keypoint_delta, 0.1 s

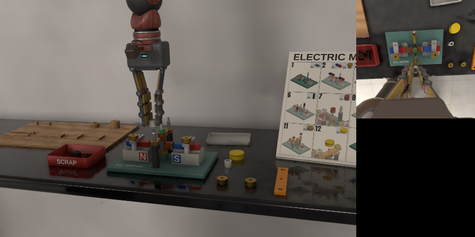R -73 232 905, 0 100 0, 95 0 -31, 16. Camera 376, -1 26 97, 100 5 0

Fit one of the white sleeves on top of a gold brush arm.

R500503499505500499496500502
